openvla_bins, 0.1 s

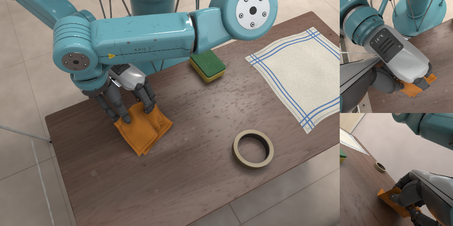R -56 -20 614, 32 69 65, 65 34 -68, 1, tips 17 40 123, 22 56 126, 4 56 125. L -108 9 590, 46 74 48, 56 18 -81, 1, tips 16 -35 125, 26 -50 125, 4 -51 126. Camera 1099, 0 -46 -89

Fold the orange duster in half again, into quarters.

123 126 135 133 124 130 0 128 128 128 128 128 128 128 128 128 123 126 135 132 125 130 0 128 128 128 128 128 128 128 128 128
